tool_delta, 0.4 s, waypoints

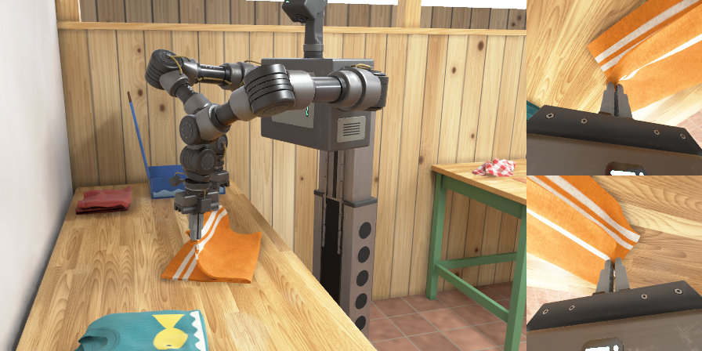R -156 469 1494, 0 100 0, -64 0 77, 5. L -181 467 1234, -7 100 1, 77 4 64, 4. Base. Camera 590, 0 24 97, 100 0 0

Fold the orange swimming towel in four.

R518518529500500500498 L518482530503502500496 B500500500
